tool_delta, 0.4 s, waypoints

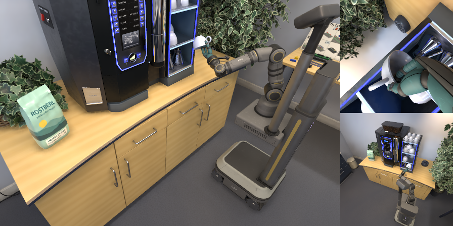R 233 513 1297, -26 -82 51, -39 57 72, 0, tips 13 34 105, 16 46 105, 4 45 104. Base. Camera 1667, 2 64 77, 100 -3 0

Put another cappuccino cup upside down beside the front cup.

R461513559541492513500t502521491i500486494m500495498
